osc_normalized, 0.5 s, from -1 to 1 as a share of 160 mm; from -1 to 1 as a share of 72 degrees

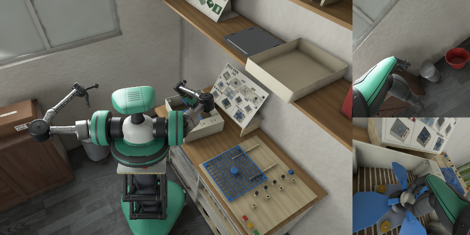R 515 -319 881, 0 1 -100, -29 -96 -1, 25, tips 15 27 124, 24 66 125, 5 68 125, -10 40 60, -21 39 55. L 366 405 1096, 0 0 -100, -91 -42 0, 96, tips 15 12 123, 21 -106 124, 4 -106 125, -13 -107 122, -28 -104 102. Base. Camera -842 -217 2271, 67 1 -74, 1 -100 -1

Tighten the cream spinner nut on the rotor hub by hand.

[0.001, 0.004, 0.054, 0.000, -0.005, 0.051, 0.34, -0.022, -0.178, 0.055, 0.014, 0.100, 0.023, -0.002, 0.103, 0.031, 0.001, 0.000, 0.006, 0.001, 0.001, 0.008, 0.000, 0.000, 0.000, 0.000, 0.000, 0.000, -1.00, 0.000, 0.000, 0.000, 0.000, 0.000, 0.000, 0.000, 0.000, 0.000, 0.000, 0.000, 0.000, 0.000, 0.000, 0.000, 0.000, 0.000, 0.000]
